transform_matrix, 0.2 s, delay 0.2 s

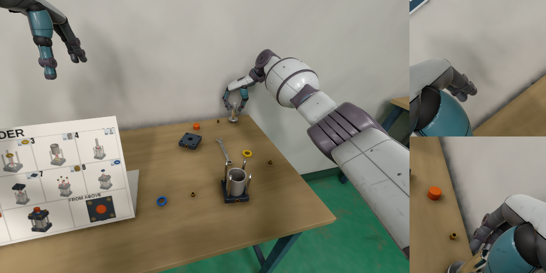R 1007 -232 935, -1 1 -100, 50 87 0, 32, tips 22 32 153, 34 84 154, 9 85 154. L 742 306 1233, 0 0 -100, -100 0 0, 119, tips 21 14 152, 30 -130 154, 6 -130 154. Base. Camera 235 -8 1362, 78 -7 -62, -9 -100 0
right matrix: -0.867 0.499 -0.005 1.007 0.499 0.867 0.005 -0.232 0.007 0.002 -1.000 0.935; gripper: 0.032; thumb: 0.022 0.032 0.153; index: 0.034 0.084 0.154; middle: 0.009 0.085 0.154
left matrix: 0.000 -1.000 -0.002 0.742 -1.000 0.000 -0.001 0.306 0.001 0.002 -1.000 1.233; gripper: 0.119; thumb: 0.021 0.014 0.152; index: 0.030 -0.130 0.154; middle: 0.006 -0.130 0.154
base: 0.000 0.000 0.000

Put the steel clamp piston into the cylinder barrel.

right matrix: -0.867 0.499 -0.004 1.007 0.499 0.867 0.004 -0.232 0.006 0.002 -1.000 0.931; gripper: 0.028; thumb: 0.022 0.033 0.153; index: 0.034 0.083 0.154; middle: 0.009 0.084 0.154
left matrix: 0.000 -1.000 -0.001 0.741 -1.000 0.000 -0.001 0.306 0.001 0.001 -1.000 1.233
